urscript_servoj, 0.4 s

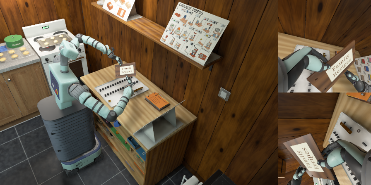R joints 37 61 -26 103 140 -32 91, 558 -161 246, 14 88 45, 65 26 -72, 16, tips 13 25 105, 18 54 105, 3 54 105. L joints 118 54 -95 99 104 -38 135, 562 -37 307, -4 -89 -46, -84 -22 50, 0, tips 13 -35 105, 17 -47 106, 1 -43 105. Torso joints 213. Base. Camera -251 -1481 1391, 44 62 -65, 83 -56 3
servoj([0.6505, 1.0681, -0.4598, 1.7986, 2.4469, -0.5554, 1.5913]) # right
rq_move(205) # right
set_thumb([0.013, 0.025, 0.105]) # right
set_index([0.018, 0.054, 0.105]) # right
set_middle([0.003, 0.054, 0.105]) # right
servoj([2.0672, 0.9441, -1.6588, 1.7301, 1.8224, -0.6691, 2.3568]) # left
rq_move(255) # left
set_thumb([0.013, -0.035, 0.105]) # left
set_index([0.017, -0.047, 0.106]) # left
set_middle([0.001, -0.043, 0.105]) # left
set_torso([0.213])
set_base([0.000, 0.000, 0.0000])

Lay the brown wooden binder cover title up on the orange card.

servoj([0.6608, 1.0698, -0.4693, 1.8012, 2.4376, -0.5458, 1.5984]) # right
rq_move(249) # right
set_thumb([0.013, 0.033, 0.105]) # right
set_index([0.018, 0.046, 0.105]) # right
set_middle([0.003, 0.046, 0.105]) # right
servoj([2.0665, 0.9447, -1.6583, 1.7305, 1.8217, -0.6674, 2.3567]) # left
set_thumb([0.010, -0.066, 0.086]) # left
set_index([0.016, -0.024, 0.093]) # left
set_middle([0.004, -0.032, 0.099]) # left
set_base([0.000, 0.000, -0.0001])
